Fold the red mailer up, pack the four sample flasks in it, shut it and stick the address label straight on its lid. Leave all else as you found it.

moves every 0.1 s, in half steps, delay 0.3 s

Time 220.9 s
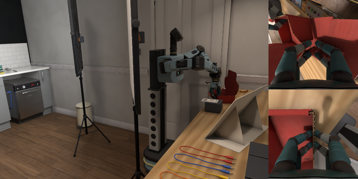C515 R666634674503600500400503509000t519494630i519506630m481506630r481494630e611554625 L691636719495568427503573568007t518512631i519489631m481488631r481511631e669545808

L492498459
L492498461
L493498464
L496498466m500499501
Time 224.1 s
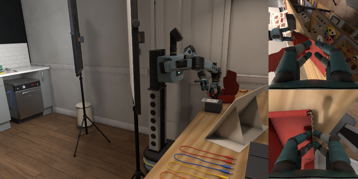C515 R666634674503600500400503509000t518494630i519506630m481507630r481495630e611554625 L668634741495548412502588548007t518512631i519489631m481489631r481511631e648544824

L493580504488502502500
L497580503488500502500
L498576501487500500500
L509568495
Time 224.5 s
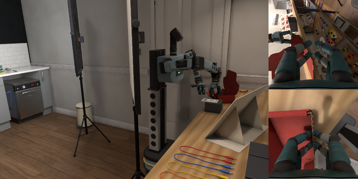C515 R666634674503600500400503509000t518494630i519506630m481507630r481495630e611554625 L664646744494537407501593537007t518512631i519489631m481489631r481511631e651555826

L522558489
L537542484
L547526482
L551512482
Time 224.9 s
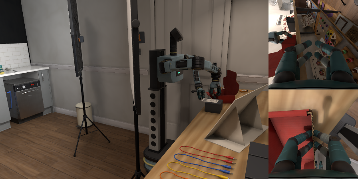C515 R666634674503600500400503509000t518494630i519506630m481507630r481495630e611554625 L664658744493530405501595530007t518512631i519489631m481489631r481511631e656569823

L554504484
L552500484500498500500
L548498485
L533498490
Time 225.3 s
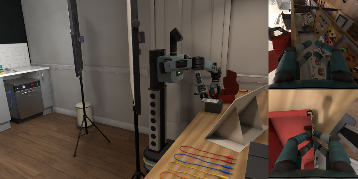C515 R666634674503600500400503509000t518494630i519506630m481507630r481495630e611554625 L672663741493531405501595531007t518512631i519489631m481489631r481511631e659576820

L515498493
hold
hold
hold
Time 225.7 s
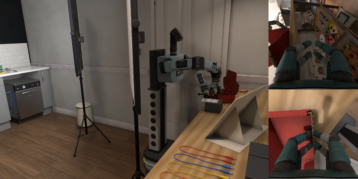C515 R666634674503600500400503509000t518494630i519506630m481507630r481495630e611554625 L680663739494530405500595530007t518512631i519489631m481489631r481511631e660579818

L496492501t500506500i500494500m500494500r500506500
L494484500500498500500t500514500i500486500m500486500r500514500
L492474500
L487468500500496500500
L488464502
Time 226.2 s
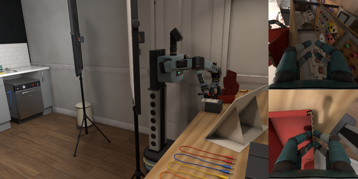C515 R666634674503600500400503509000t518494630i519506630m481507630r481495630e611554625 L680663738494530405500595530009t518513631i519488631m481488631r481512631e661578818

L487462500500496500500
L489462499500496500500
L489462499
L487466500500498500500
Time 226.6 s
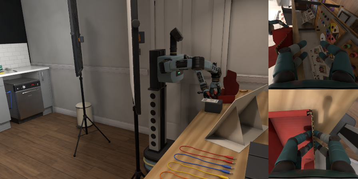C515 R666634674503600500400503509000t518494630i519506630m481507630r481495630e611554625 L678657739496531405500595531034t518525631i519475631m481475631r481525631e659573821

L489472499500498500500
Lm500499499
L496490499
hold
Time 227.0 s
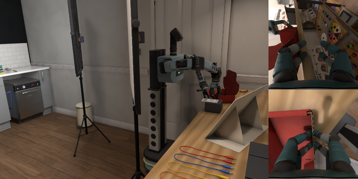C515 R666634674503600500400503509000t518494630i519506630m481507630r481495630e611554624 L677652739498531405499595531035t518526631i519475631m481475631r481525631e657569822

hold
hold
Rt500523486m500463471r500532476 L497492497
L497484497
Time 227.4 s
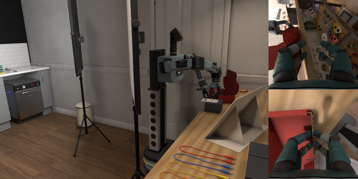C515 R666634674503600501400503509000t518494630i519506630m481507630r481495630e611554624 L677650739498531405499595531035t518526631i519475631m481475631r481525631e656567823

L498474494m500499501
L498470492
L500472492499500498500
L500476492m500499500
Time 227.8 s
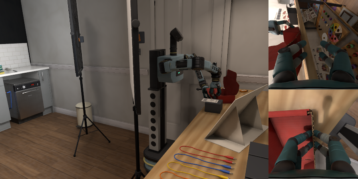C515 R666634674503600501400503509000t518494630i519506630m481507630r481495630e611554624 L677649738498531405498595531035t518526631i519475631m481475630r481525631e656565823

L499484496m500499500
hold
hold
hold
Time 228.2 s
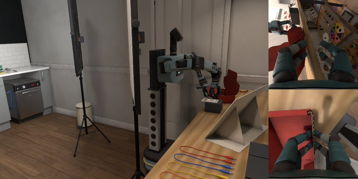C515 R666634674503600501400503509000t518494630i519506630m481507630r481495630e611554624 L677645737498531405499595531035t518526631i519475631m481474631r481525631e655563824

L498498499
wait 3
L499492496
L499486496
L498480494
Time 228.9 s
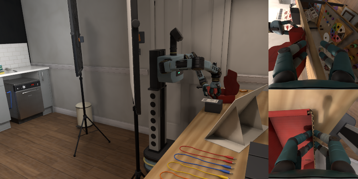C515 R666634674503600501400503509000t518494630i519506630m481507630r481495630e611554624 L677644737498531405499595531035t518526631i519475631m481474631r481525631e655563824

L498476492
L498476492
L498478492
hold
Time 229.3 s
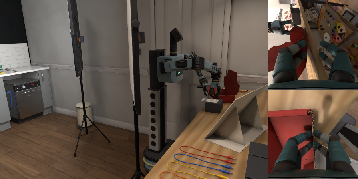C515 R666634674503600501400503509000t518494630i519506630m481507630r481495630e611554624 L677642737498531405499595531035t518526631i519475631m481474631r481525631e654562824

Lm500498500
L498496499i500498500
hold
hold
